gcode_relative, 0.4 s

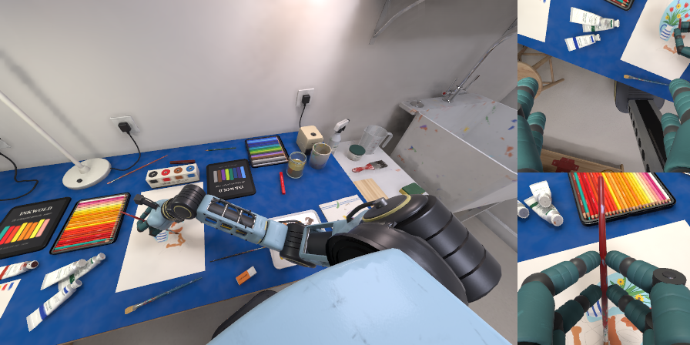R 516 108 98, 48 63 -61, 79 -61 0, 3, tips 19 -10 131, 19 9 131, -19 10 131, -19 -10 131. L 465 329 404, 0 0 -100, 0 -100 0, 112, tips 19 66 131, 19 -66 131, -19 -66 131, -19 66 131. Base. Head -34 49. Camera 118 -42 614, 54 -37 -75, -56 -83 0

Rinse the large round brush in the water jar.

T1 G91 G1 X-3.2 Y3.9 Z0.2 A0.0 B0.0 C0.0 S0.0
